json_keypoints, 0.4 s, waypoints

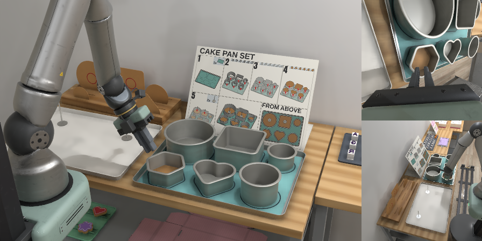R 352 -164 939, -2 -51 -86, -3 -86 51, 11. Base. Camera -776 -733 1736, 81 33 -49, 36 -93 -3
{"arm": {"points": [354.1, -102.0, 1041.6, 352.4, -150.4, 930.6, 351.3, -177.1, 946.7]}, "base": [0.0, 0.0, 0.000]}

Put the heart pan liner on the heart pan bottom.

{"arm": {"points": [353.0, -106.9, 1082.3, 352.0, -139.8, 965.5, 350.6, -172.9, 980.5]}, "base": [0.0, 0.1, 0.000]}
